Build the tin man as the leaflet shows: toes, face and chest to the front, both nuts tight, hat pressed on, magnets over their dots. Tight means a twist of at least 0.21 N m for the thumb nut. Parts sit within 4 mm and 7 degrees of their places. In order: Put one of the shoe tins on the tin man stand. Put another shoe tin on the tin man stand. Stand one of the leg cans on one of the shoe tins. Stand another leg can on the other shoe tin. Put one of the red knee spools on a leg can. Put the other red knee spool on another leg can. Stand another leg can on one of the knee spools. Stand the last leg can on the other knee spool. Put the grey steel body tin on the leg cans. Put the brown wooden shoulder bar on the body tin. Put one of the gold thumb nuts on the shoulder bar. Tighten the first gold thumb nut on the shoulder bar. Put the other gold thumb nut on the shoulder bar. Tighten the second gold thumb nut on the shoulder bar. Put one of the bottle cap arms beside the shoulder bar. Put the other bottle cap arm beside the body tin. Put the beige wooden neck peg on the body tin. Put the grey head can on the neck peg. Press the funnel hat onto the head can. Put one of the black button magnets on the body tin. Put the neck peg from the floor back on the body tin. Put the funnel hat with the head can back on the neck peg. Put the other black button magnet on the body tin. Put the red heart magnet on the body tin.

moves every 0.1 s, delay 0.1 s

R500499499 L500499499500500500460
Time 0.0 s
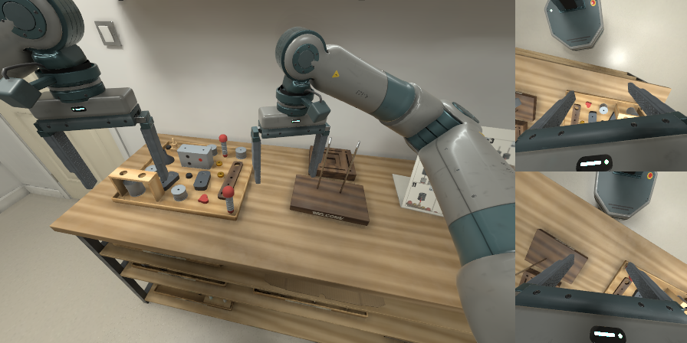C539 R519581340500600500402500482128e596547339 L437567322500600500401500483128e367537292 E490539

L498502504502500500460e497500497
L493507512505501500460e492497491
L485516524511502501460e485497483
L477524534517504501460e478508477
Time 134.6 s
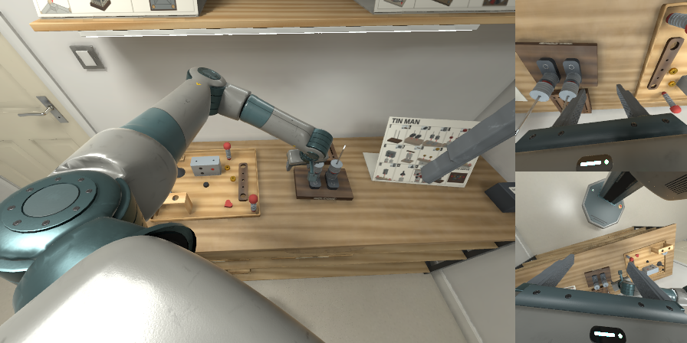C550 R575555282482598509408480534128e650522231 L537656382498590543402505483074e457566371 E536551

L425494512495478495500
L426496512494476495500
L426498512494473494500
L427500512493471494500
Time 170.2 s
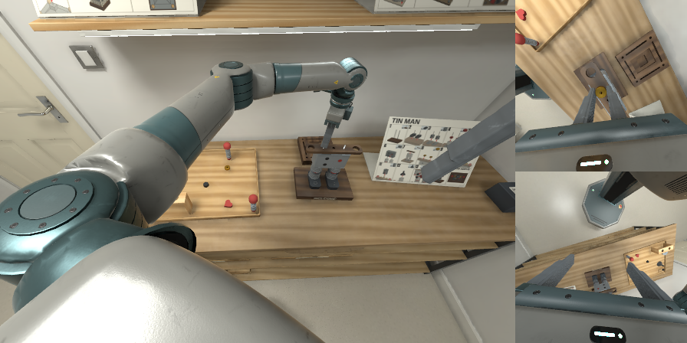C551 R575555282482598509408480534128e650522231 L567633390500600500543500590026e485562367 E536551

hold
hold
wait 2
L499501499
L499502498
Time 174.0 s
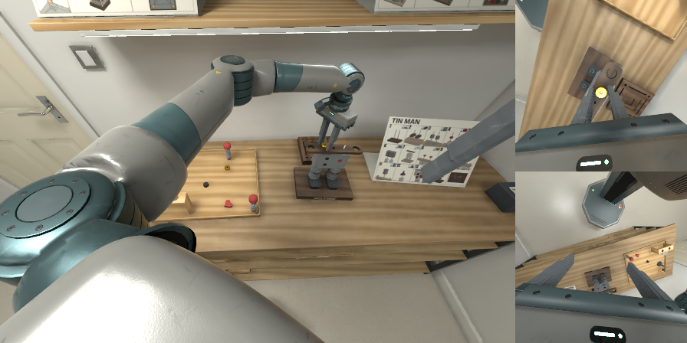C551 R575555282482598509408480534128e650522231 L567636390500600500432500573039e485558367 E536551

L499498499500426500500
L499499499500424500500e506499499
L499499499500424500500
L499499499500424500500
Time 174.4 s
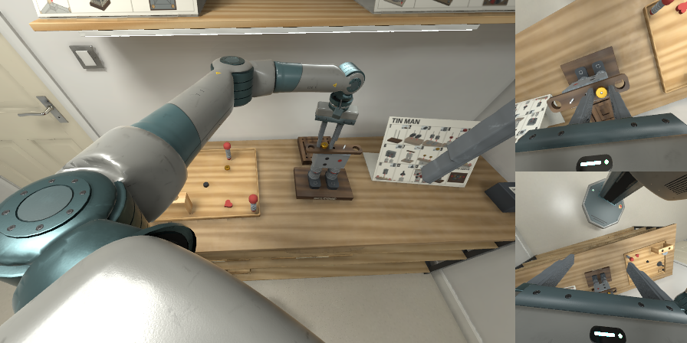C550 R575555282482598509408480534128e650522231 L567636390500600500400500501036e485558368 E536551

L499498499500425500500
L499498499500425500500
L499499499501425500500
L499499499501424500500
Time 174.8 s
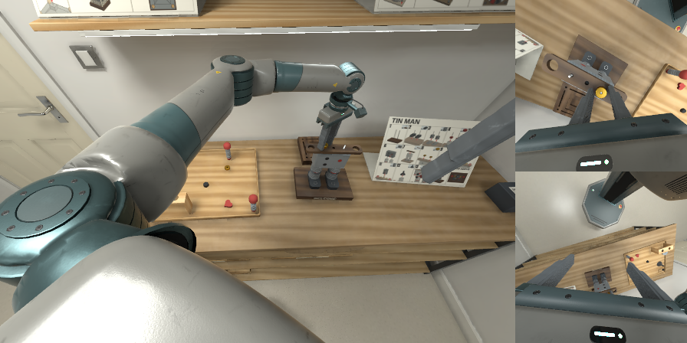C550 R575555282482598509408480534128e650522231 L567636391500600500432500426036e485559368 E536551

L500499499501424500500
L500499499500424500500
L499499499500425500500
L499499499500425500500
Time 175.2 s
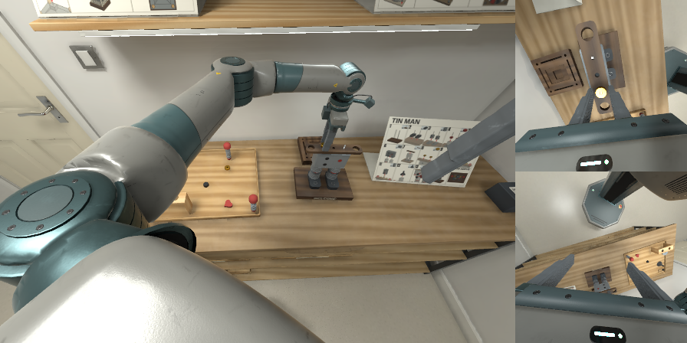C550 R575555282482598509408480534128e650522231 L567636391499600500510500401036e485559367 E536551

L499499499501425500500
L499499499501424500500
L499499499501424499500
L499499499500424499500
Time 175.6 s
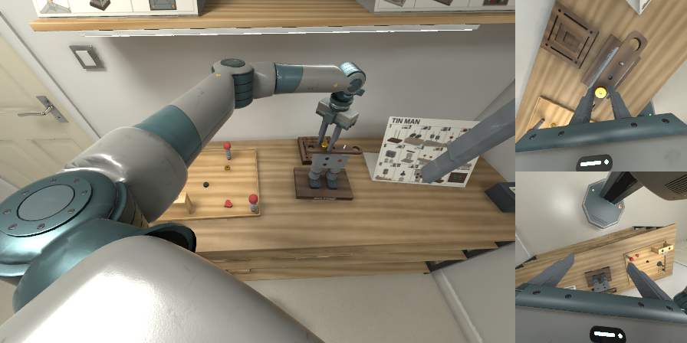C551 R575555282482598509408480534128e650522231 L567636391499600500581501441036e485561367 E536551

L499499500500425500500
L499499499500425500500
L499499499500425500500
L499499499500424500500
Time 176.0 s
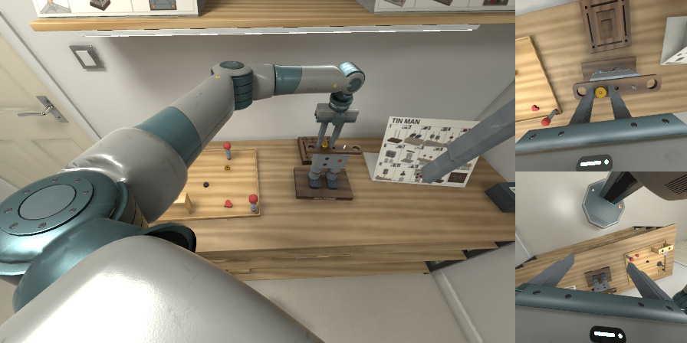C551 R575555282482598509408480534128e650522231 L567636391500600499598500520036e485562367 E536551

L499499499500424500500
L499499499500424500500
L499499499500425500500
L499499499500441500500
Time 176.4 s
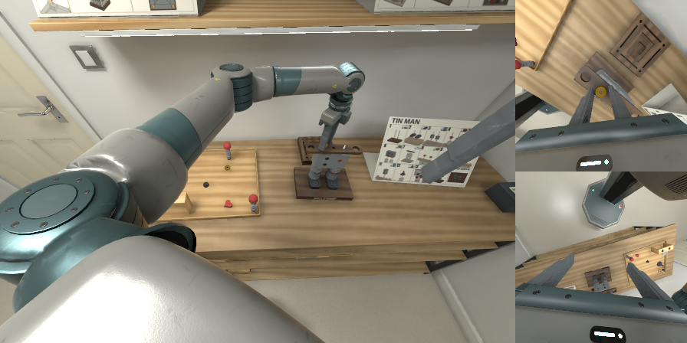C551 R575555282482598509408480534128e650522231 L567636390500600500550500587036e485563367 E536551

L499499499500464500500
hold
hold
hold
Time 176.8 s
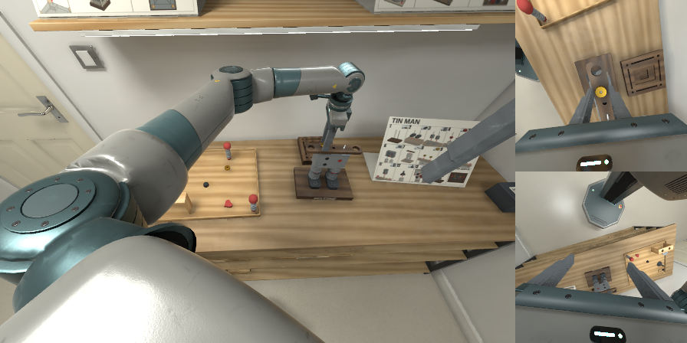C551 R575555282482598509408480534128e650522231 L567636390501600500511500599036e485564367 E536551

hold
L499499499500524500500
L499499499500547500487
L499499499500566500500
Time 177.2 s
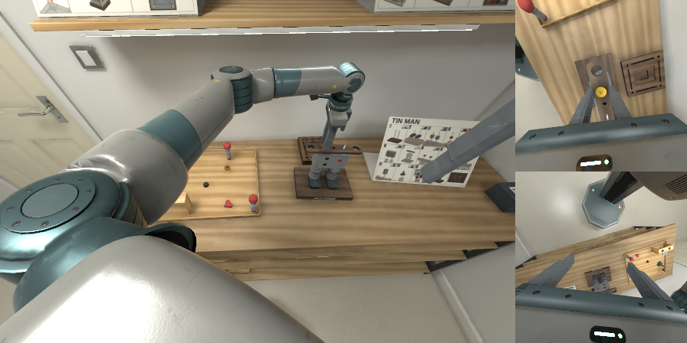C550 R575555282482598509408480534128e650522231 L567636390500600500521500598033e485564367 E536551

L499499499500572500500
L499499499500575500500
L499499500500575500495
L499499500500576500500
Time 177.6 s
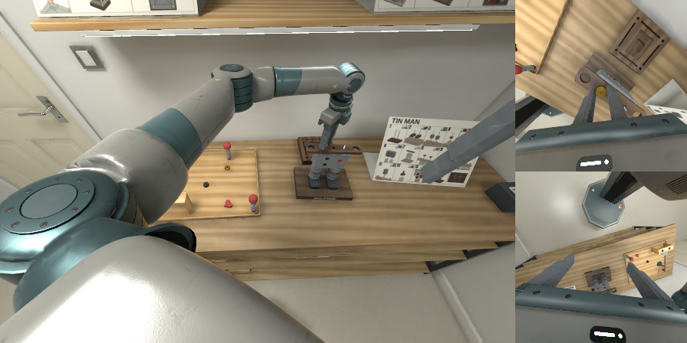C550 R575555282482598509408480534128e650522231 L566636390500600499584501554027e485563367 E536551

L499499500500575500500
L500499500500576500500
L500499500500576500500
L500499500500576499500
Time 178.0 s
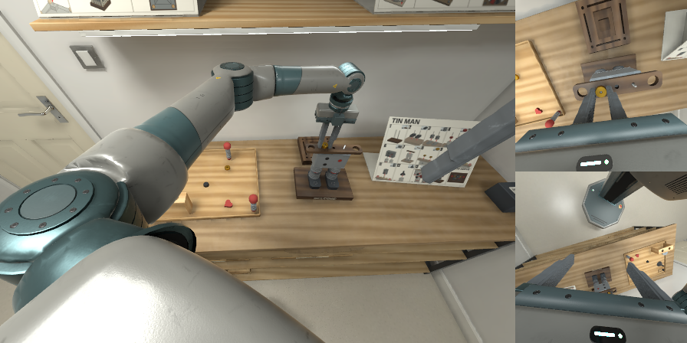C550 R575555282482598509408480534128e650522231 L566636391499600499596501473027e485562367 E536551

L500499500500575499500
L500499500500575499500
L501499500500575499500
L501499500500576499500
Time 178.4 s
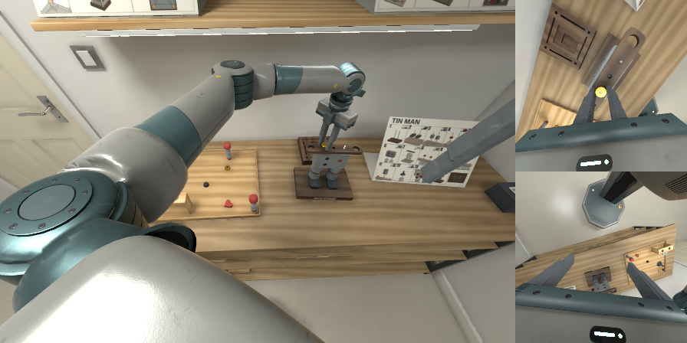C550 R575555282482598509408480534128e650522231 L566636391499600500545500410027e485561367 E536551

L501499499500576499500
L501499499500576499500
L501499499500576500500
L501499499500576500500
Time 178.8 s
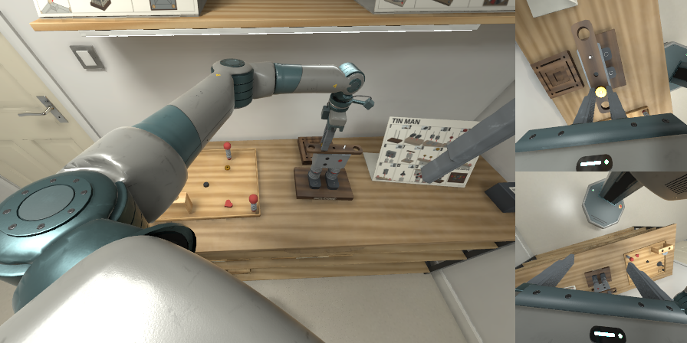C550 R575555282482598509408480534128e650522231 L567636391499600501463500407027e485560367 E536551

L501499499499575500500
L501499498499575500500
L501499498499575500500
L500499498500576500500
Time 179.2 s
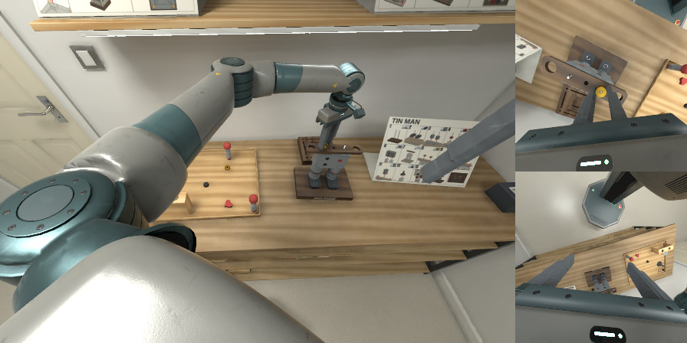C550 R575555282482598509408480534128e650522231 L567636391500600500406500465027e485559367 E536551

L500499498500576500500
L500499498500576500500
L500499498500576500500
L500499498500574500500
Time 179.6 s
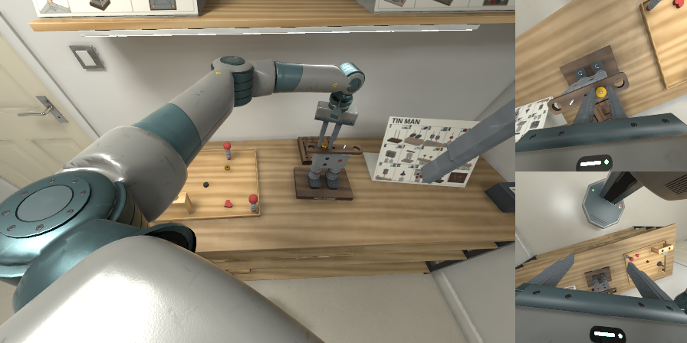C551 R575555282482598509408480534128e650522231 L567636391500600501412500547027e485559367 E536551

L499499498500542500500
L499499498500497500514
L499499498500456500510e505499499
L499499498500435500500
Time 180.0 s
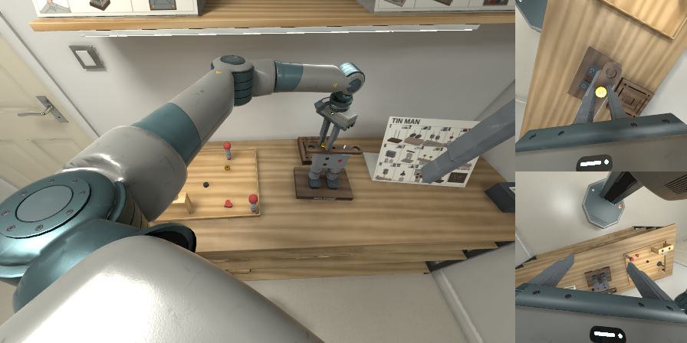C551 R575555282482598509408480534128e650522231 L567636390500600500435500576041e485558367 E536551

L499499499500427500500
L499499499500425500500
L499499499500424500500
L499499499500424500500
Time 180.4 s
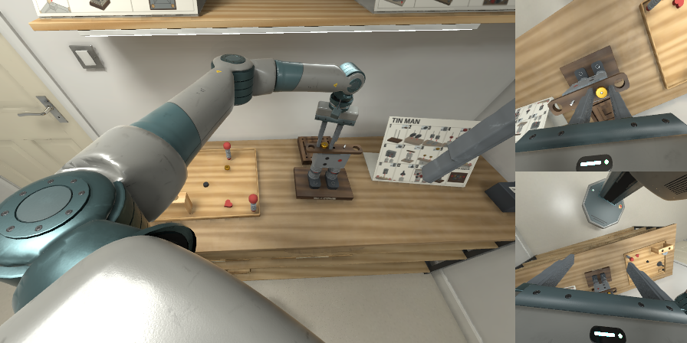C550 R575555282482598509408480534128e650522231 L567636391500600500400500507037e485558368 E536551

L499498499500425500500
L499498499501425500500
L499499499501425500500
L499499499501424500500
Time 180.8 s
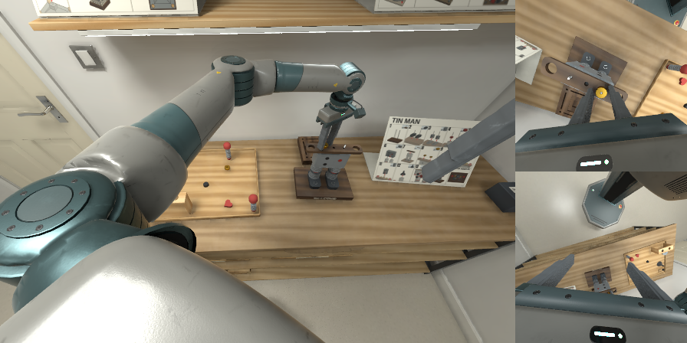C551 R575555282482598509408480534128e650522231 L567636391499600500428500431037e485559367 E536551

L499499499500424499500
L499499499500424499500
L499500499500425500500
L499500499500425500500
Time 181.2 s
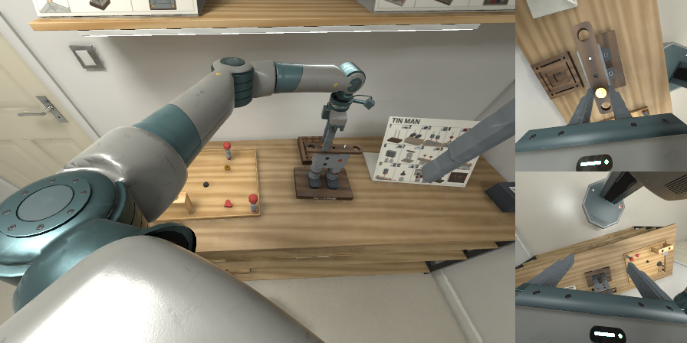C550 R575555282482598509408480534128e650522231 L567636391499600500504500400037e485560367 E536551

L499499499501425500500
L499498499501424500500
L499498499501424500500
L499499499500424500500
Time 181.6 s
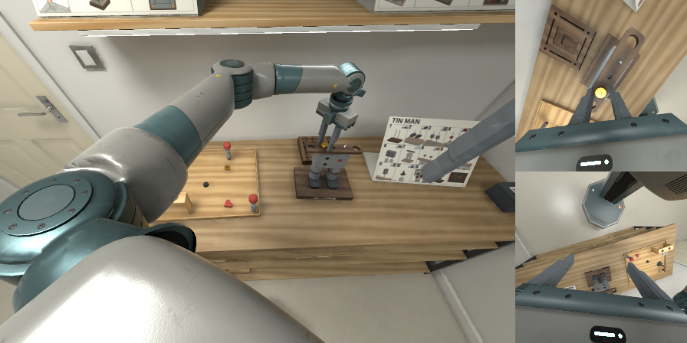C551 R575555282482598509408480534128e650522231 L566636391499600500577500436037e485561367 E536551

L499499499500425500500
L499499499500425500500
L499499499500425500500
L499499499500424500500e505500499
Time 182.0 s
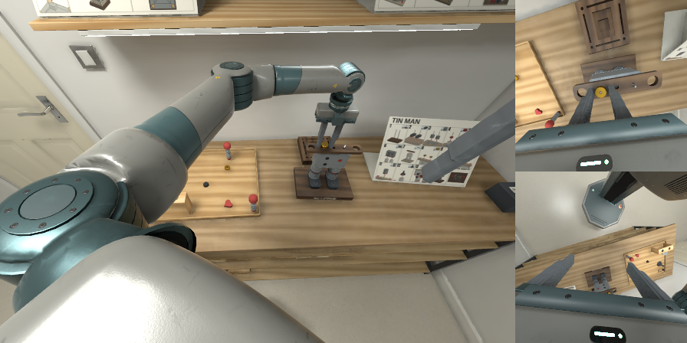C551 R575555282482598509408480534128e650522231 L566636391500600499599500514037e485562367 E536551

L499499499501424500500
L499499500501424500500
L499499499500425500500
L499499499500446500500
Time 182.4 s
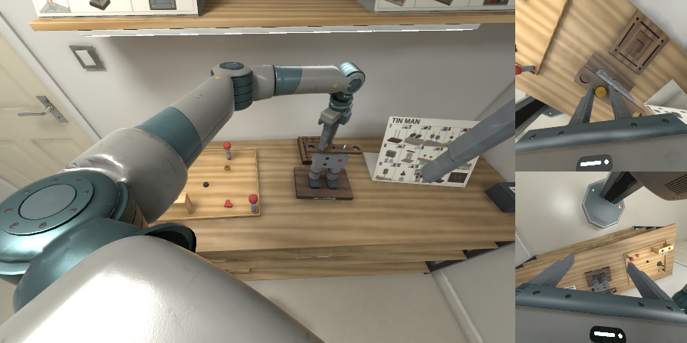C550 R575555282482598509408480534128e650522231 L567636390500600500555500583037e485562367 E536551

L499499499500490500500
L499499499500533500487
L499499499500561500500
L499499499500571500500
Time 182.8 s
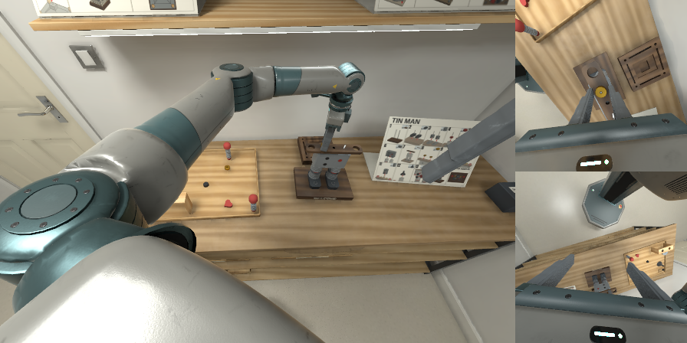C551 R575555282482598509408480534128e650522231 L567636390500600500546500589027e485562367 E536551

L499499499500574500494
L499499499500575500500
L499499499500576500500
L500499499500576500500
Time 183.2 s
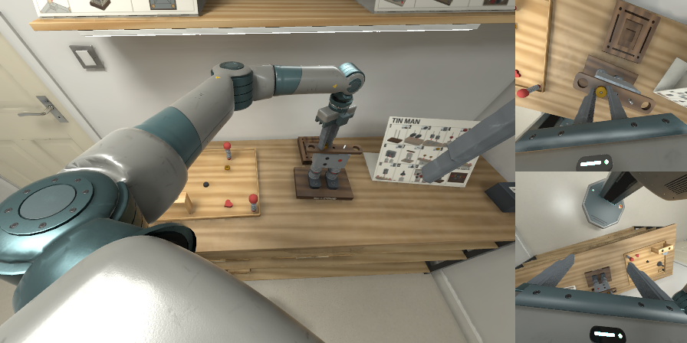C550 R575555282482598509408480534128e650522231 L566636391500600500596500527027e485561367 E536551

L500499499500576500500
L500499500500575500500
L500499499500576500500
L500499499500576500500
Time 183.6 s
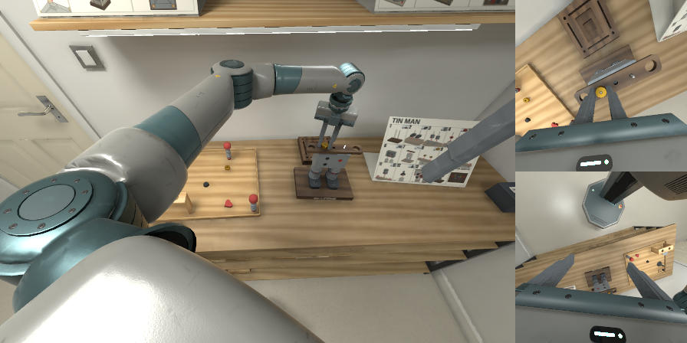C550 R575555282482598509408480534128e650522231 L566636391499600500584500446027e485560367 E536551

L500499499500576500500
L500499499500575500500
L500499499500575500500
L500499499500575500500
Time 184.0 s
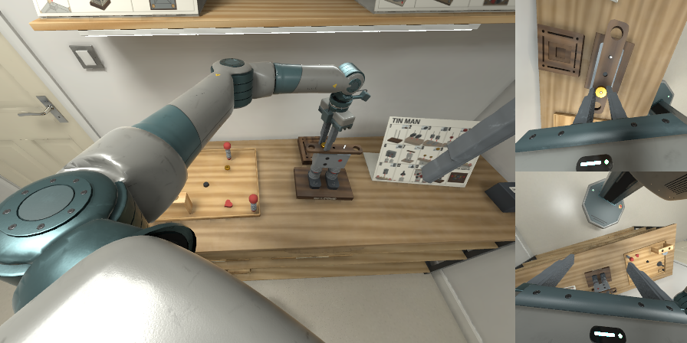C550 R575555282482598509408480534128e650522231 L567636391499600500517500401027e485560367 E536551

L501499499500576500500
L501499499500576500500
L501499499500576500500
L500499498500576500500
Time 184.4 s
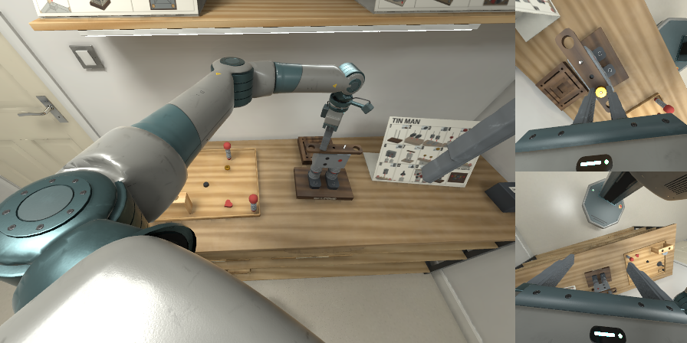C550 R575555282482598509408480534128e650522231 L567636391499600501438500422027e485559368 E536551

L500499498499576500500
L500499498499576500500
L500499498500575500500
L500499498500575500500
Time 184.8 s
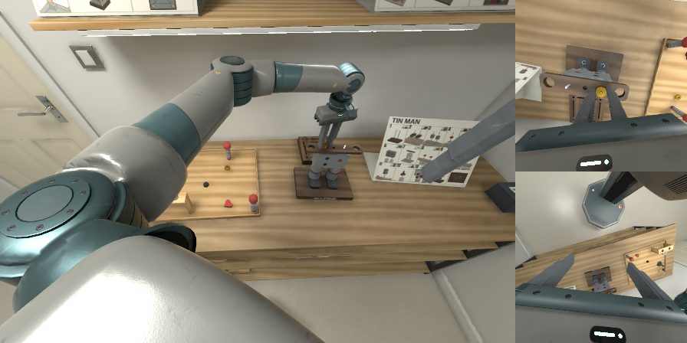C551 R575555282482598509408480534128e650522231 L567636391500600500400500494027e485559367 E536551

L500499498500575500500
L500499498500576500500
L500499498500571500500
L500499498500550500500
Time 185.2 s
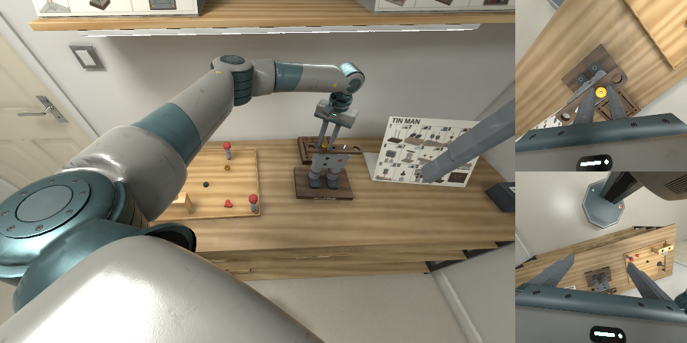C551 R575555282482598509408480534128e650522231 L567636390500600500429500570027e485558367 E536551

L499499498500528500500
hold
hold
hold
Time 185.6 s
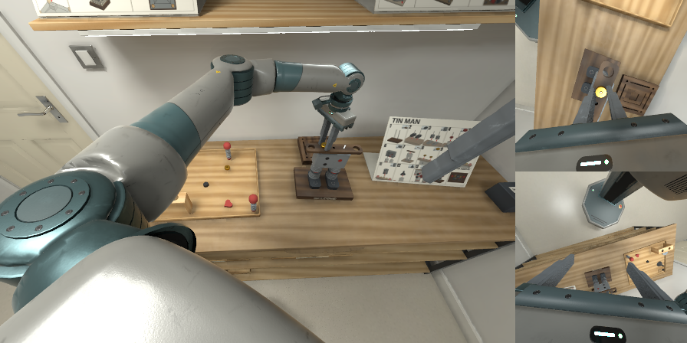C551 R575555282482598509408480534128e650522231 L567636390501600500456500590027e485558367 E536551

L499499499500496500500
L499499499500476500500
L499499499500454500515
L499499499500436500510
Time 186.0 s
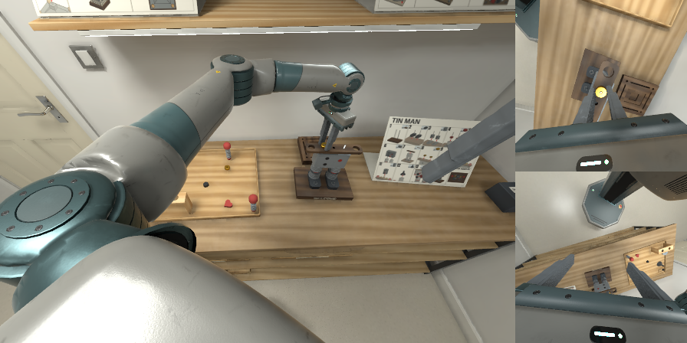C551 R575555282482598509408480534128e650522231 L567636390501600500446500584027e485558368 E536551

L499499499500428500500
L499499499500425500500e506500499
L499499499500424500500
L499499499500424500500
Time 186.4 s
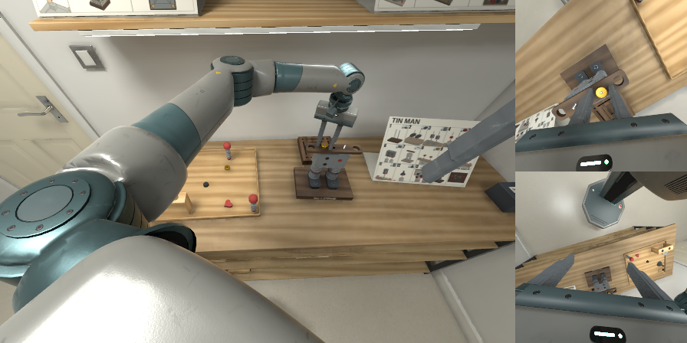C550 R575555282482598509408480534128e650522231 L567636391500600500402500522037e485558368 E536551

L499499499500425500500
L499499499500425500500
L499499499500425500500
L499499499500424500500
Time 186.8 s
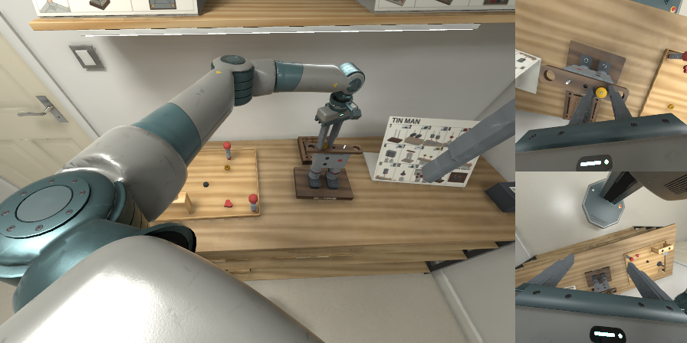C550 R575555282482598509408480534128e650521231 L567636391500600500419500442037e485559367 E536551

L499499499501424500500
L499499499501424500500
L499499499501425500500
L499499499500425500500
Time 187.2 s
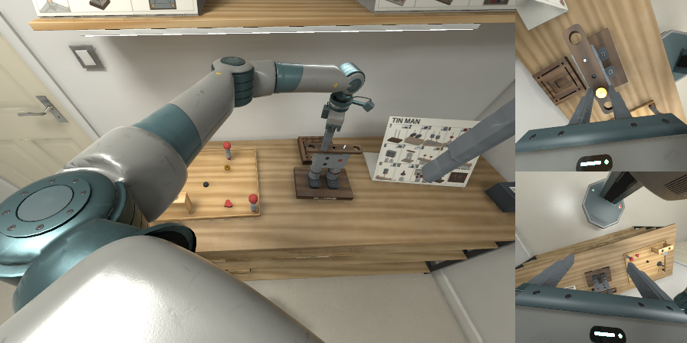C551 R575555282482598509408480534128e650521231 L567636391499600500489500401037e485559367 E536551

L499499499500425500500
L499499499500424499500
L499499499501424500500
L499498499501424500500
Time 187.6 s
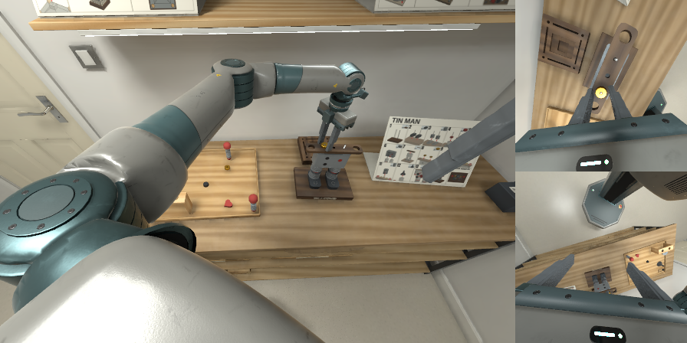C551 R575555282482598509408480534128e650521231 L566636391499600500566500425037e485561367 E536551

L499498500500425500500
L499499500500425500500
L499499499500425500500
L499499499501424500500
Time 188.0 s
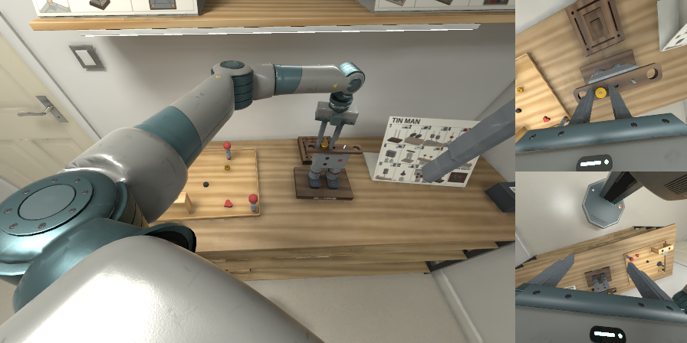C550 R575555282482598509408480534128e650521231 L566636391500600499600500499037e485562367 E536551

L499499498501424500500
L499500499500424500500
L499499499500425500500
L499499499500426500500e505502498
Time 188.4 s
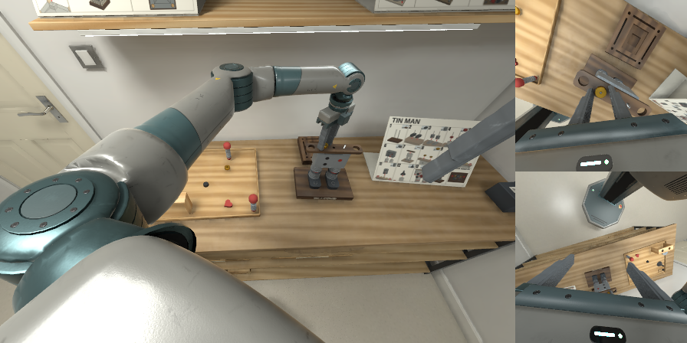C550 R575555282482598509408480534128e650521231 L566636390500600500567500574037e485563367 E536551

L499499499500458500500
L499499499500503500487
L499499499500544500500
L499499499500566500500
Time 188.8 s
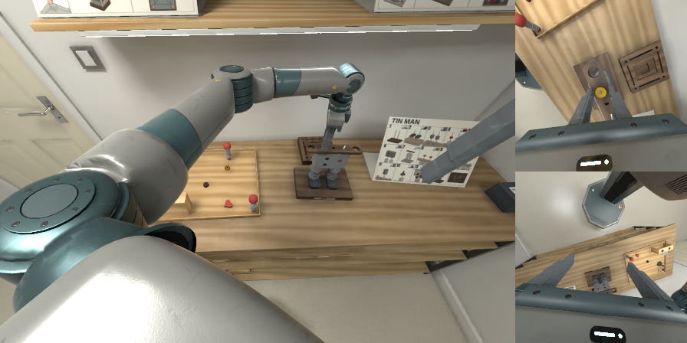C550 R575555282482598509408480534128e650522231 L567637390500600500535500594026e485563367 E536551

L499499499500573500496
L499499500500575500500
L500499500500575500500
L500499500500576500500
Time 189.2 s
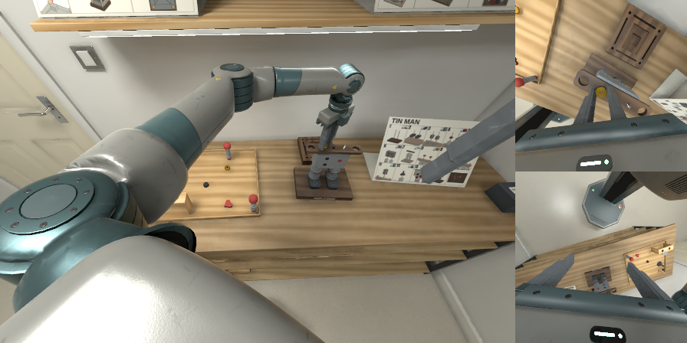C550 R575555282482598509408480534128e650522231 L566637391500600500591500541026e485562367 E536551

L500499500500576500500
L500499500500576500500
L500499500500575500500
L500499500500575500500
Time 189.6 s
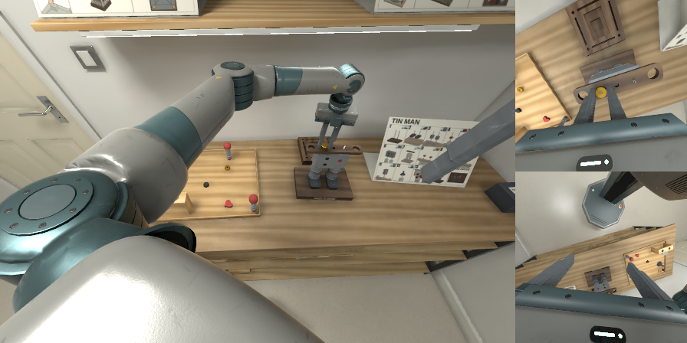C550 R575555282482598509408480534128e650522231 L566637391499600500591501459026e485561367 E536551

L500499500500575500500
L500499500500576500500
L500499500500576499500
L500499500500576499500
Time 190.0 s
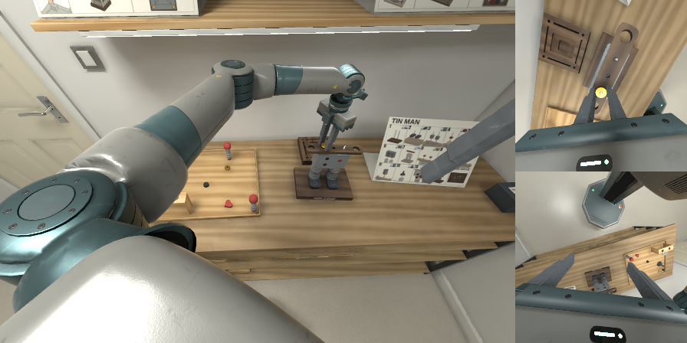C550 R575555282482598509408480534128e650522231 L567637391499600500531501405026e485560367 E536551

L500499500499576500500
L500499499500575500500
L501499499500575500500
L500499499500575500500
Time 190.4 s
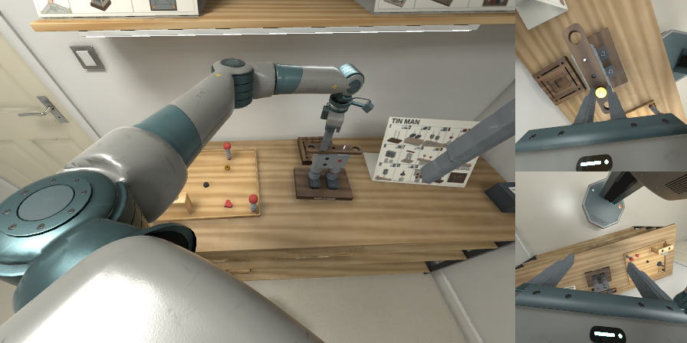C550 R575555282482598509408480534128e650522231 L567637391499600501450500414026e485560367 E536551

L500499499500576500500
L500499499500576500500
L500499499500576500500
L500499499499576500500
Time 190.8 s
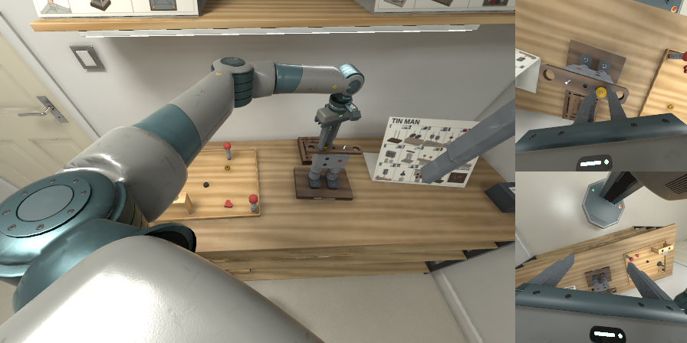C550 R575555282482598509408480534128e650522231 L567637391500600501402500480026e485559368 E536551

L500499499499576500500
L500499499500575500500
L500499499500575500500
L500499499500554500500
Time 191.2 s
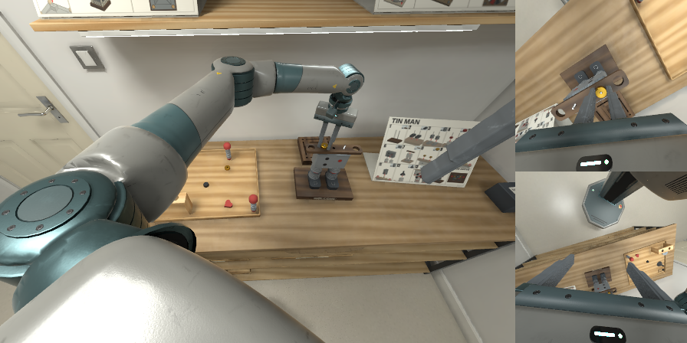C550 R575555282482598509408480534128e650522231 L567637391500600500419500559026e485559367 E536551

L500499499500511500500
L500499499500468500515
L500499499500440500511
L500499499501428500500
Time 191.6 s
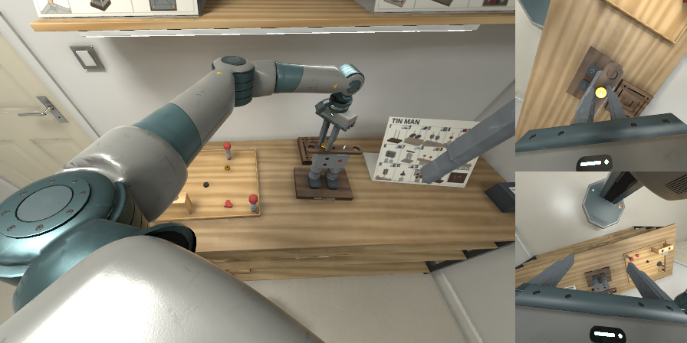C550 R575555282482598509408480534128e650522231 L567637391500600500427500568036e486559367 E536551

L499499499501425500500
L499499499501425500500
L498498499500425500500e504500499
L498499499500425499500
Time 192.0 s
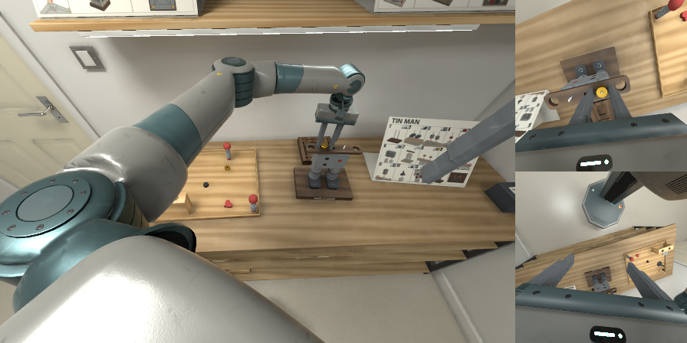C550 R575555282482598509408480534128e650522231 L567637391500600501400500493037e485559367 E536551

L499499499500424499500
L499499499500424500500
L499499499500424500500
L499499499500425500500
